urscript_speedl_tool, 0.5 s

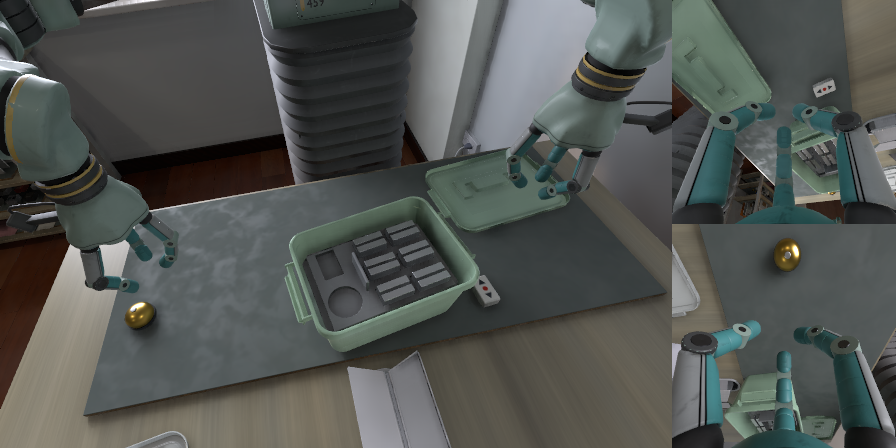R -299 387 268, 0 100 -1, 34 1 94, 37, tips 0 -37 146, 18 11 147, -18 10 147. L 273 359 366, -5 100 4, 30 6 -95, 23, tips 0 20 146, 17 -10 146, -17 -10 146. Base. Camera 554, -5 76 64, 100 7 0

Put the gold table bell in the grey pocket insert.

speedl(in_tool([0.109, -0.060, 0.126, 0.00, 0.01, 0.07]), a=5) # right
rq_move(190) # right
set_thumb([0.000, 0.000, 0.000]) # right
set_index([0.000, 0.000, 0.000]) # right
set_middle([0.000, 0.000, 0.000]) # right
speedl(in_tool([-0.035, 0.059, 0.046, 0.04, -0.04, 0.04]), a=5) # left
rq_move(213) # left
set_thumb([0.000, 0.000, 0.000]) # left
set_index([0.000, 0.000, 0.000]) # left
set_middle([0.000, 0.000, 0.000]) # left
set_base([0.000, 0.000, 0.000])
